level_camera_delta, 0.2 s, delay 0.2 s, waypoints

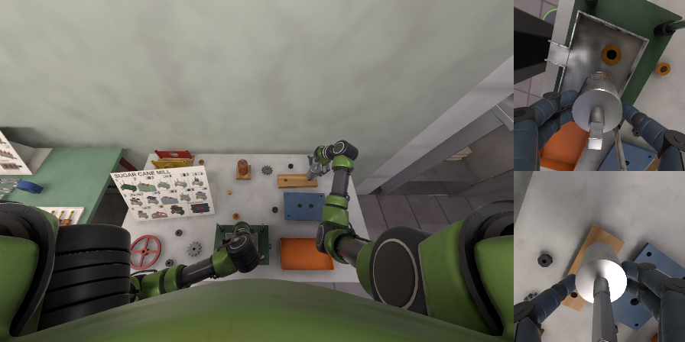R 310 793 474, 0 100 0, 59 0 -80, 48, tips 0 -32 144, 12 33 146, -12 33 147. L -45 764 111, 4 100 -1, -26 2 97, 48, tips 0 32 145, 12 -33 146, -12 -34 146. Base. Head 0 60. Camera 954, 0 87 50, 100 0 0

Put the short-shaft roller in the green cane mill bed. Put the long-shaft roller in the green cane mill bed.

R500498500500500500485t500534487i500471492m500472492 L500502500500500500485t500475493i500522494m500524494 B501500500 E504500
